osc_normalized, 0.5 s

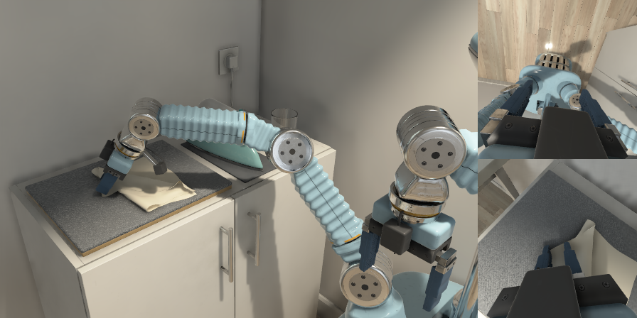R 433 -718 842, 32 -46 -83, -68 -72 14, 27. L 312 -20 957, 0 0 -100, 0 -100 0, 94. Camera 816 200 1428, -58 -66 -48, -75 66 0

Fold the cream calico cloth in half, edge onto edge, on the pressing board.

[0.012, 0.014, 0.000, 0.000, 0.000, 0.000, 0.42, 0.000, 0.000, 0.000, 0.000, 0.000, 0.000, -1.00]
